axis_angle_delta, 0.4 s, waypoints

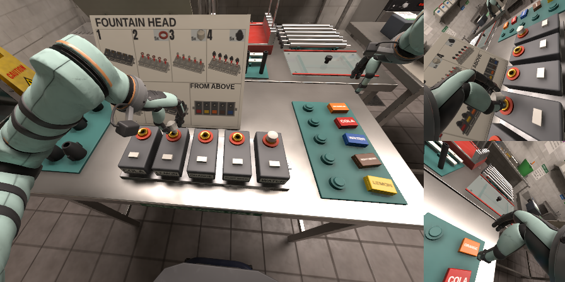R 678 -371 116, 0 0 -100, 96 -26 0, 59, tips 13 3 105, 18 75 105, 4 75 105. L 479 132 111, 0 0 -100, -78 62 0, 18, tips 12 -23 105, 18 -54 105, 3 -55 105. Base. Head 5 37. Camera 227 7 404, 59 7 -81, 9 -100 -3

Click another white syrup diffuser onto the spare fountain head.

right position: 0.0 -0.1 0.0; gripper: 5.9; thumb: 0.0 0.0 0.0; index: 0.0 0.0 0.0; middle: 0.0 0.0 0.0
left position: 0.3 -10.1 0.0; rotation: 0.75 -0.65 -0.12 27.6; gripper: 0.4; thumb: 0.0 -1.1 -0.3; index: -0.1 0.6 -0.2; middle: 0.1 0.5 -0.2
base: 0.0 0.0 0.0
